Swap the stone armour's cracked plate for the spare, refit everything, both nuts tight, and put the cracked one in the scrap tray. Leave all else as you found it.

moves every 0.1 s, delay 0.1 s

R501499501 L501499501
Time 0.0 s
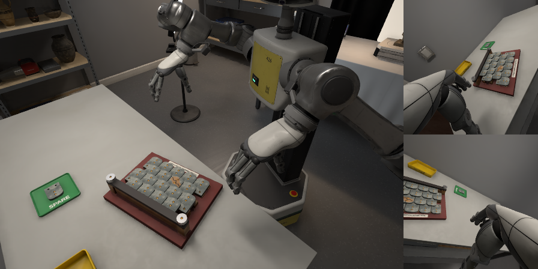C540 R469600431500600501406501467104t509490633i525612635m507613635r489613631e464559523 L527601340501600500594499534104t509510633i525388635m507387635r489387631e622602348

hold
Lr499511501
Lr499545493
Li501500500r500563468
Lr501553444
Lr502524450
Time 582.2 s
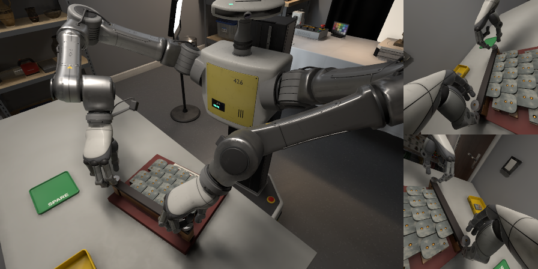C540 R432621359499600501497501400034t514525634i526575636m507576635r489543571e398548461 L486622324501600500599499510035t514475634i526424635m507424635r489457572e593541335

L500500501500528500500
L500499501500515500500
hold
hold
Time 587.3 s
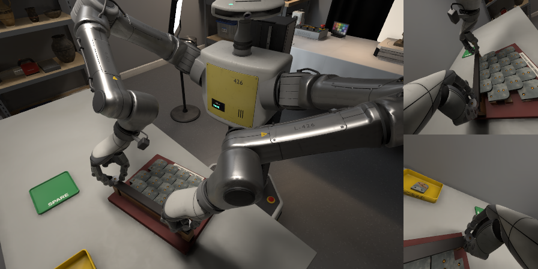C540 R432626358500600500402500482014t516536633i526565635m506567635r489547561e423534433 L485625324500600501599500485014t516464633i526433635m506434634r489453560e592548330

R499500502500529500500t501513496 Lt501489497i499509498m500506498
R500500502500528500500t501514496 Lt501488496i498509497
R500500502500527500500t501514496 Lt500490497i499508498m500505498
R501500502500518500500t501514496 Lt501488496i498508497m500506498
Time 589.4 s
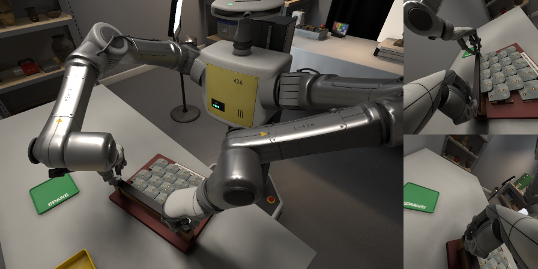C540 R430626359500600499486501599009t517539633i526561634m507569635r489547561e428553414 L485625324501600501599499485011t516463633i526435635m507437634r489453560e593548331

R503501501499529499500t499507498i499500500 Lt500493498m500501500
R502501501499529499500t500506498m499492498 Lt501490497m500503499
R501500501499529499500t500504499i499498499m499493498 Lt501490497
R501500500499529499500t500504499 Lt501489497
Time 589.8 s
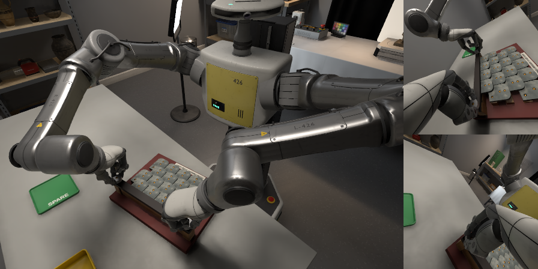C540 R430626360500600499528501596009t517540633i526561634m507569636r489547561e424557415 L485625324501600501599499485011t516464634i526436635m507437634r489453560e593548331

R502500500499529499500t500503499i499500500 Lt501488497m499503499
R503500499499530499500t500503499i500502501 Lt501487496i499506498
R503500499499529500500t499501500r500500501 Lt501488496
R502500499499519500500i499500500m500493498e492501507 Lt501488497i499505499
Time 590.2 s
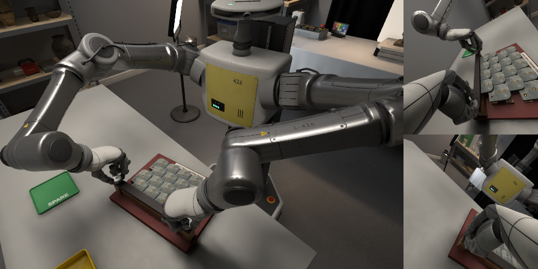C540 R431626360499600499564501577009t517541633i526562635m507570636r489547561e418559420 L486625324501600501599499485011t516464634i526437635m506438634r489453560e593548331

Rt500501500i499499500m500493498r500499501e498500502 Lt501490498i499505499
R501500499498502499500m500494498r500499502 Lt501491498m500501500
Rt499500500i499500500r500499502 Lt500493498i499504499m501500500
Rt499499500r500499503 Lt500495498i499503499m501499500r500501501
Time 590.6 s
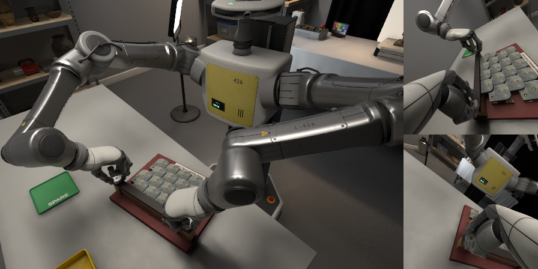C540 R431626360500600499573501568010t517540633i526562635m507570637r489546563e417558421 L486625324501600501599499485010t516464634i526437635m506439634r489453560e593548330

Rt499498500i500501500m499495498r500499503 Lt500496499i499501500m500498501r500501502
Rr500499503 Lt500497500i500501500r500502503
Rr500499503 Lr500501504
Rt500502500i499500500m500494498 Lt500497499m500499500r500501504
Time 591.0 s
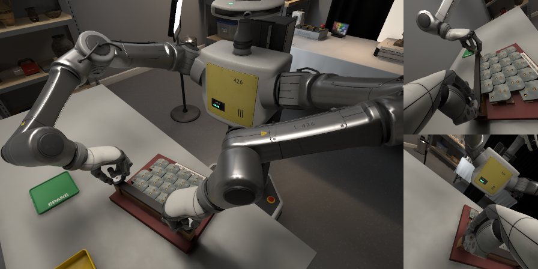C540 R431626360500600499573501568012t516538634i526562635m507571637r489544566e417559421 L486625324501600501599499485013t516466635i526437636m506437635r489455563e593548330

Rt500506498i499498499m500492497r500500499 Lr500501503
Rt500507498i499497499m499491497r500501497 Lt500498499i500500499r500501502
Rt500503499i499500500m499494498r500500498 Lt500499500i499500500r500500499
Rt499494500i500507500m499500498r500499503 Lt500500501i500499500r500499498
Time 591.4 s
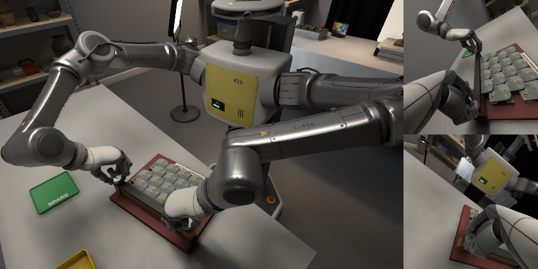C540 R431626360500600499573501568010t517539633i525562635m507571637r489544565e417559421 L485625324501600501599499485014t516466634i526437635m506436635r489456566e593548330

Rt498487501i501513501m500505499r500499506
Rt498486501i501514501m500506499 Lt500501500i500499500m500499500
Ri500511501 Li500498500m500498500
Ri499504500r500500501 Lt500502499i500497500m500497500
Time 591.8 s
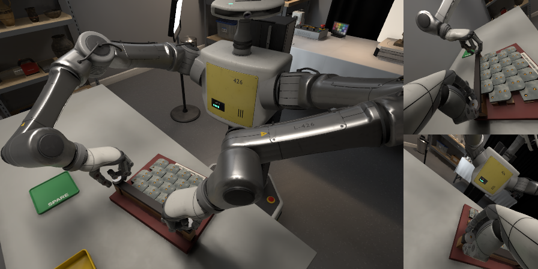C540 R431626359500600499573501568032t515527634i526575636m507576635r489543571e417559421 L486625324501600501599500485016t515468635i526435635m506436635r489455564e593548330

R500499502t500499500i499500500 Lt499505499i500493500m500494500r500501502
Lt499507499i500491500m500491500r500501504
Lt499506500i500491500m500491501r500501505
Li500495500r500501504
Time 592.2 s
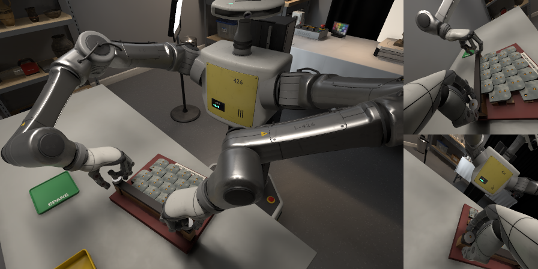C540 R431626360500600498573501568036t514525634i525577636m507577635r489543571e417558421 L486625324501600501599500485030t515473634i526427635m506428635r489456567e593548330

Lr500500503
Lr500500502
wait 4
L499499502
R500499502
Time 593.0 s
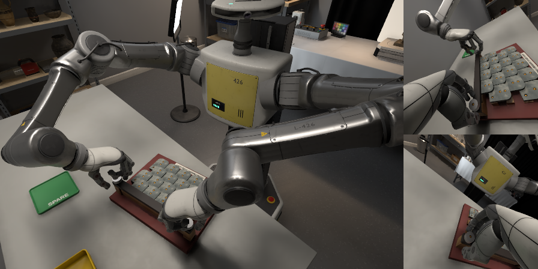C540 R431626360500600498573501568036t514525634i525576636m507577635r489543571e417558421 L486625324501600501599500485036t514476634i526424635m506424636r489456571e592548330

hold
hold
R500491502 L500492502
R500484502 L500486501
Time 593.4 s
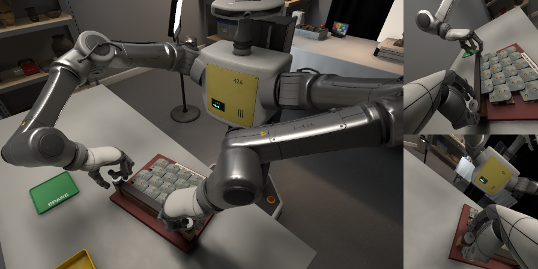C540 R431625360500600498573501568036t514525634i525576636m507577635r489543571e417558422 L485625324501600501599500485036t514476634i526424635m506424636r489456571e593548331

R500486502 L500487501
hold
hold
hold
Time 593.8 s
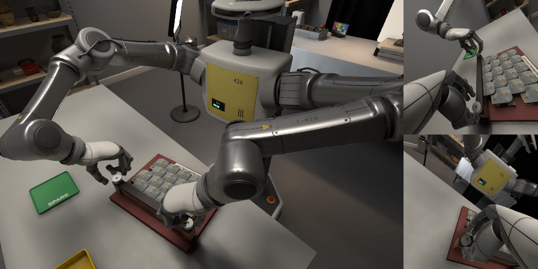C540 R431622360500600498573501568036t514525634i525576636m507577635r489543571e417557422 L485621324500600501599500485036t514476634i526424635m506424636r489456571e593547331

hold
R503499504500481500500t500501500m500499500 L501499503
R504498504500463500500 Lt500499500
R505498503500455501500 L502500502
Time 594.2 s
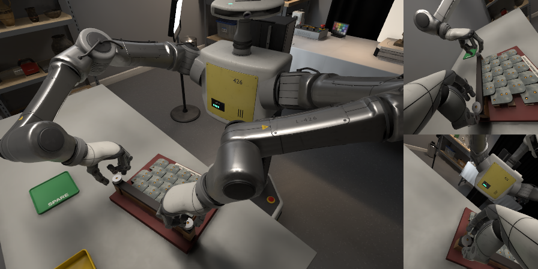C540 R432622360501600498554501584035t514525634i525576636m507576635r489543571e420556419 L485621324501600501599499485035t514475634i526424635m506424636r489456571e593547331

R503499502501455501500e525492484 L502500502
R502499502501454501500
R501498502501454501500 L501499503
R500499502500454501500
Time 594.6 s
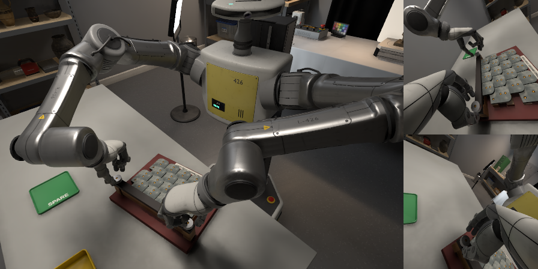C540 R432622360501600499492501600034t514526634i525576636m507576635r489543571e428551415 L486622324501600501599500485035t514475634i526424635m506424636r489456571e594547331

R500499502500454501500
R500498502500454501500e508479508
R501498503500454501500e505478511
R501499503500454501500e500480515
